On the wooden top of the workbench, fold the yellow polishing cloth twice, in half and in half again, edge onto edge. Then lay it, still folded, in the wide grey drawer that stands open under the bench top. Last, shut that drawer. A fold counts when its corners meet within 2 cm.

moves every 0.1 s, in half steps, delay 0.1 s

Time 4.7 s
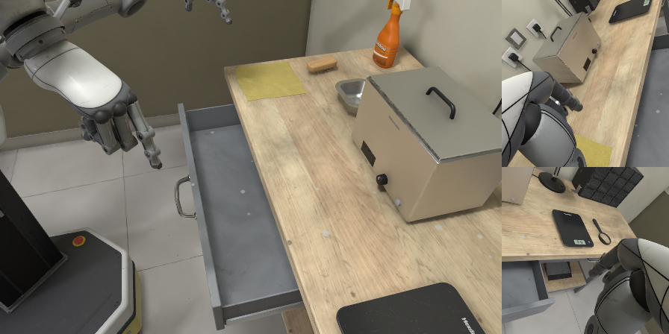C545 R455582345500600500585500448074t509490633i517612634m507547580r489543572e385543286 L476588465500600500415500553073t509510633i517389635m507453580r489457572e410598523

R518528516500482484500t501508501i499488502 L515518508502504500500t501492501i499506501
R526540523498476480500t502510500i500487501 L521526510502504500500t502490500i500509500
R530542525498474478500t502510500i500489500 L523530512502504502500t502490500i500510500
R530544525498474476500t502510500i500490500 L525532515502506502500t502490500i500509500
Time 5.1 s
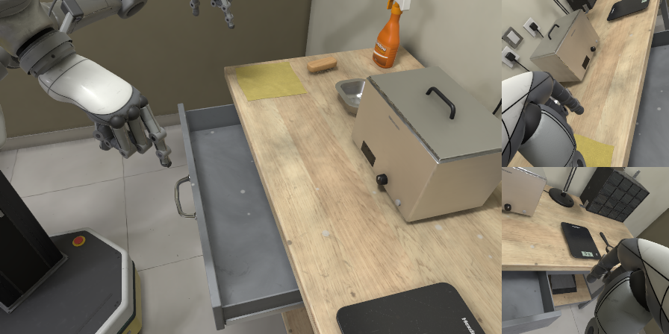C545 R460588348509600499590491458059t510498634i516600636m507547580r489543572e386546285 L479592467499600501416499554061t510502634i516397636m507453580r489457572e409599523

R528546525499472474500t502510500i500490500 L527534513502506500500t502490500i500509500
R528546525498472476500t502510500i500490500 L529536513502506500500t501495500i500504500
R530544525498472476500t502510500i500496500 L529536515502506500500t500490500i500509500m500500499r500500499
R532546525499472474500t501504500i500497500 L529536515502506500500t500500501i500500499m500499500r501500500
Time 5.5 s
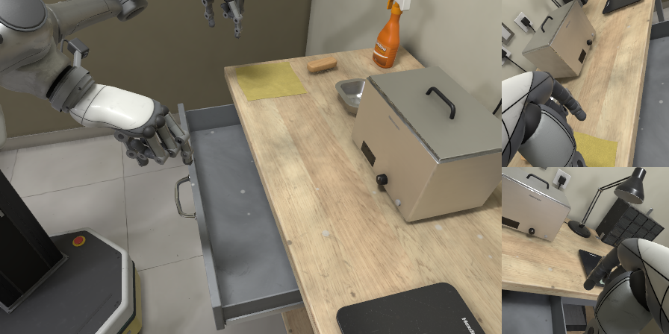C545 R468598354526597501594475477040t512511634i516587636m507547580r489543572e388555282 L486600470497600502419497558044t512490634i517408636m507453580r489457572e409601523

R530548523501472474500t500502500 L529536515502506500500t500498500i500502500m500499500r501500500
R530546523500472476500t500501500 L529534515502506500500t500493499i500508499m500500499r500500499
R530546523498472476500t500499500i500497500 L529534515502504500500t502478496i502523497m500501497r499500497
R530546523499472474500t500506500i501491499m500500498r500501498 L529536515502504500500t500504500i500499500m500501500r499500500
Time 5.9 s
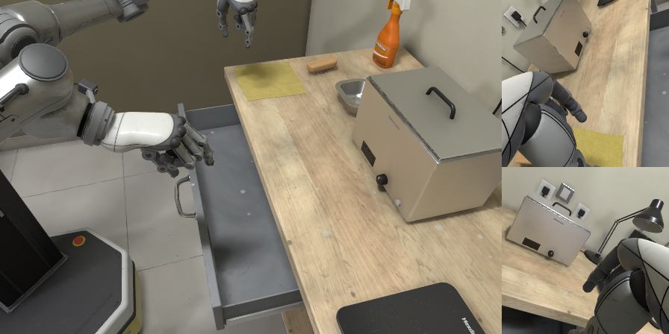C545 R476608360542591507591458497033t513516634i516584636m507547580r489543572e389565280 L493608474496600503422495562037t513485634i516413635m507452580r490457571e410602522

R530544523499472474500t500501500i500501500m500501500r500501500 L529536515502506500500t498507501i499492501
R526542519499472474500m500500501 L529536513500506500500t499509501i499490501r500500502
R524540517501474474500i499505500m500500501r500500501 L529536513502506500500t500503500i500496500
R522544516503474474500e497584494 L529534513502506500500i500498500
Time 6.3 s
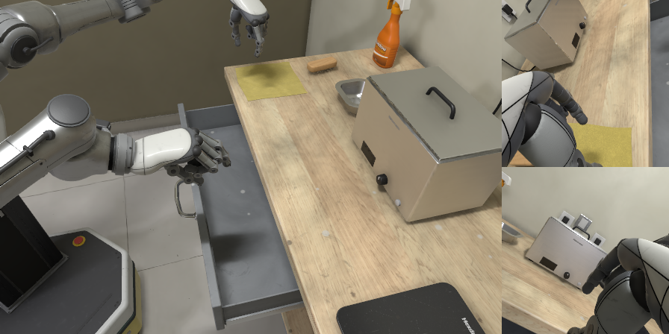C545 R483618366555582516580443516031t513518634i517583636m507547580r489544571e390577279 L500617477495600504425493565035t513485634i516414635m507453580r489457571e412603521

R524550521502472476500e488646501 L527534515502506500500
R528564523506472477500e476700518 L527532513502506500500
R532576519513476475500e472688537 L525530513502504500500
R530576517515478473500e477638546 L523526510502504500500
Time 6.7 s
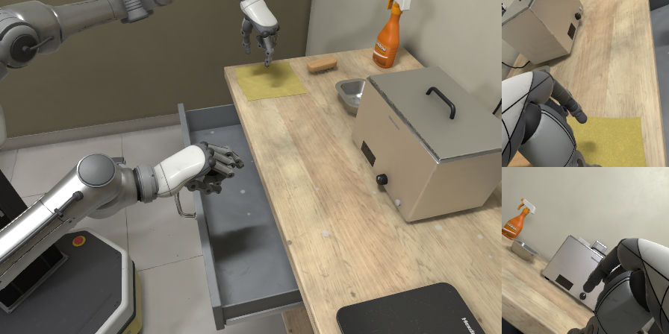C545 R489629372563571530565430530032t513517634i516584635m507547580r489544571e388606279 L507625481493600506428491569037t513486634i516412635m507453580r489457571e415603519

R522566518515478473500e489592547 L519522510502504500500
R515554514512480479500 L513518509
R511540509510486485500 L509514507500502498500
R504520504 L504506502
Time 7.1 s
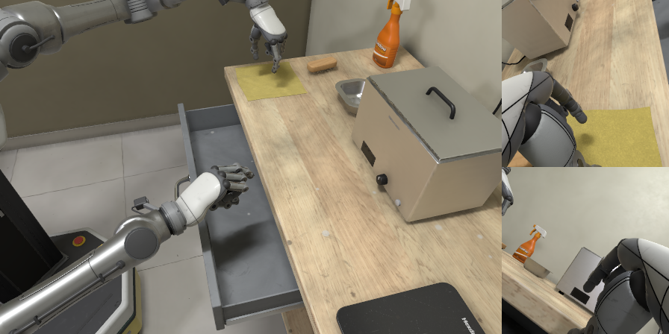C545 R495643376568557547547418532032t513517634i516584635m507547580r489544571e385626287 L512631483493599507430489570037t513486634i516412635m507453580r489457571e418603518

R500506500502498496500
L496496500500500500500
hold
hold
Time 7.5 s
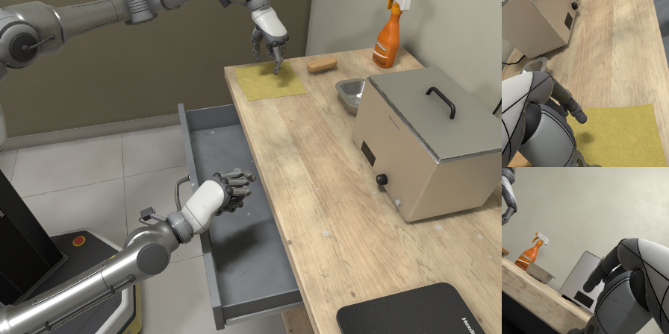C545 R496646377568553551542415531032t513517634i516584635m507547580r489544571e385629290 L513632483493599507430490571037t513486634i516412635m507453580r489457571e418603517

hold
hold
R494496499 L494496497
R494494497 L492494497
hold
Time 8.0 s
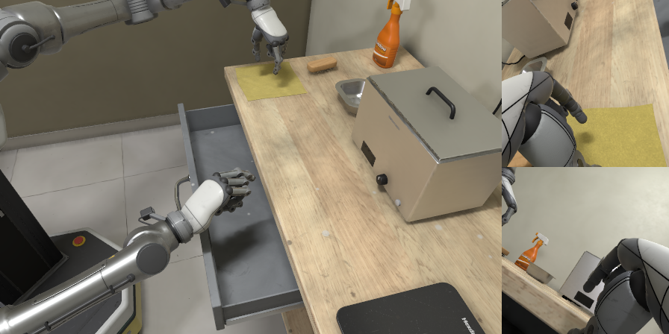C545 R496645377568553551542415531032t513517634i516584635m507547580r489544571e385629290 L512632483493599507430490571037t513486634i516412635m507453580r489457571e418603517

R496496500
hold
hold
L498522500500502500500t500503500i500497500
L500546498
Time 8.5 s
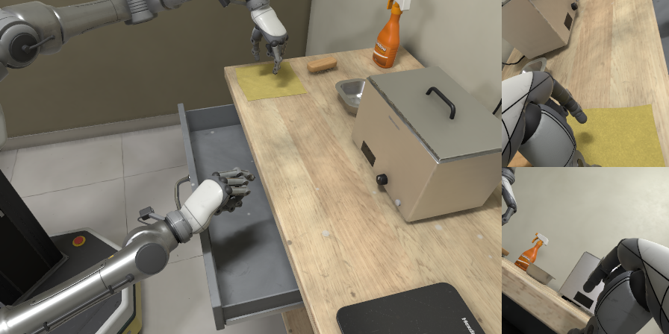C545 R496645377568553551542415531032t513517634i516584635m507547580r489544571e385629290 L512632483493599507430490571037t513486634i516412635m507453580r489457571e418603518

L500552498500502500500
L498542498500502500500
L496530500
L496518500
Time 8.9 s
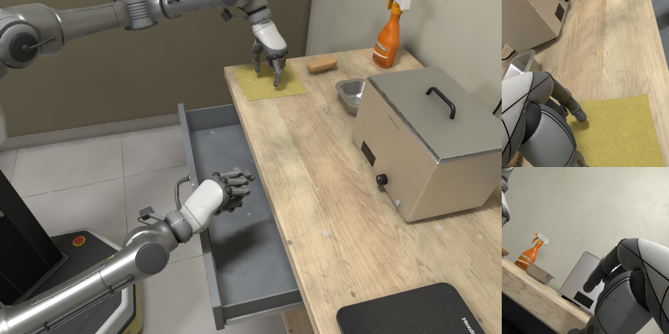C545 R496645377568553550542415531032t513517634i516584635m507547580r489544571e385629290 L513642483492599507432490572041t512489634i516410635m507453580r489457571e418608517

L496508500
L496502500
Li500499500
hold
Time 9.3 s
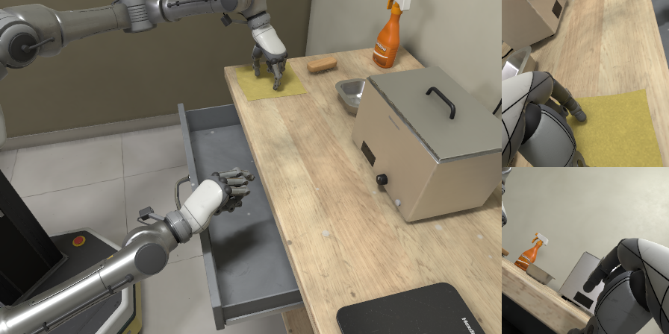C545 R496645377568553551542415531032t513517634i516584635m507547580r489544571e385629290 L513644483493600507432490572041t512489634i516410635m507453580r489457571e417610517

L496502498
L498502484
L499500468
L501500450i500497500
L503500436
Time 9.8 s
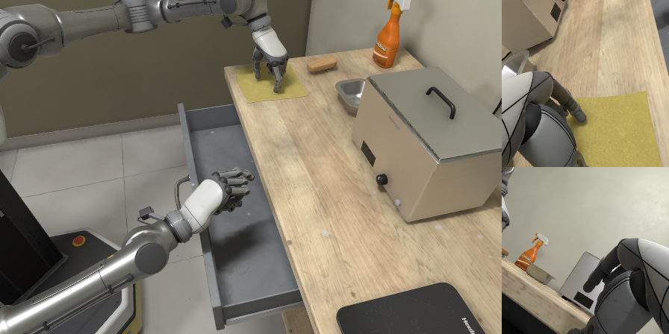C545 R496645377568553550542415531032t513517634i516584635m507547580r489544571e385629290 L513644478493600507432490572041t512489634i516411635m507453580r489457571e418610516

L504500426
L504502422i501497501
L504502420
L504502418
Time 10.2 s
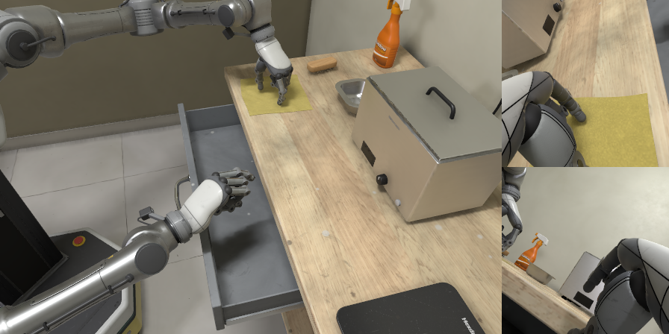C545 R496645377568553550542415531032t513517634i516584635m507547580r489544571e385629290 L515644462493599507432490572041t512489634i516410635m507453580r489457571e423610513

L504502418i501497500
L504502418
L504502418i501496500
L504502420
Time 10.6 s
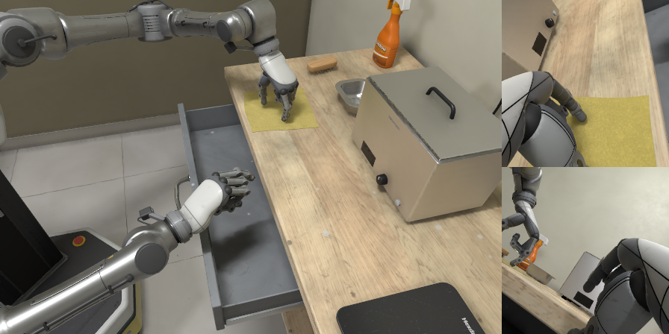C545 R496645377568553550542415531032t513517634i516584635m507547580r489544571e385629290 L517644445493599507432490572041t512489634i516410636m507453580r489457571e431612506

L504502418
L504502418i500497500
L504502418
L504502420
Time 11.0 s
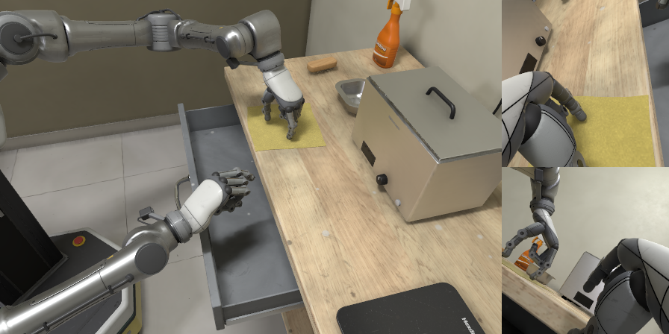C545 R496645377568553550542415531032t513517634i516584635m507547580r489544571e385629290 L519644428493599507432490572042t512489634i516408636m507453580r489457571e439615497

L504502418502502500500
L504502418
L504502418
L504502418
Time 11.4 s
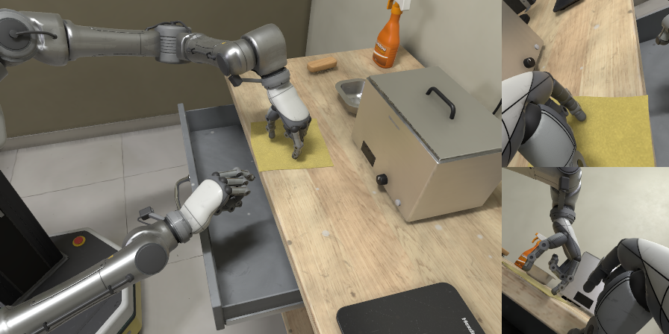C545 R496645377568553550542415531032t513517634i516584635m507547580r489544571e385629290 L521644410493599508432489573042t512489634i516408636m507453580r489457571e447617485

L504502420i500499500
L504502422
L504502426
L503502434
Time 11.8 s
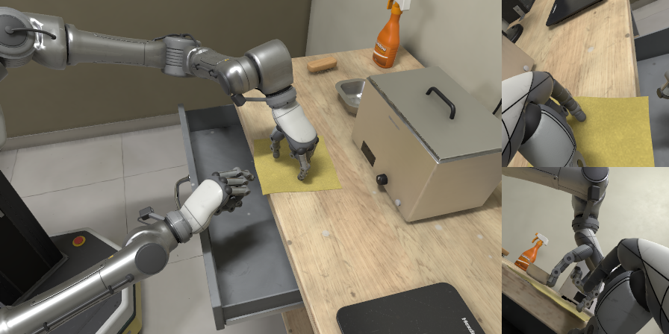C545 R496645377568553550542415531032t513517634i516584635m507547580r489544571e385629290 L522644393493599508432489573042t512489634i516409636m507453580r489457571e454620472

L501502448i501498500
L500502464
L498502480
hold
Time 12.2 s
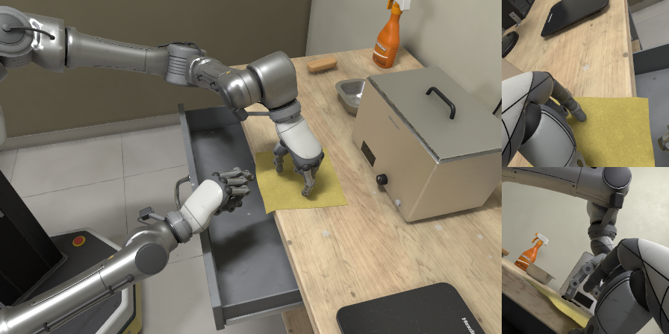C545 R496645377568553550542415531032t513517634i516584635m507547580r489544571e385629290 L523644383493599508432489573042t512489634i516409635m507453580r489457571e457620463

hold
hold
R504502504 L498486500500508500500t500499500i500503500
R509504511 L500472500500518498500t501495500i500507500
R512504515500502500500 L508462503498526496500t501492500i500511500
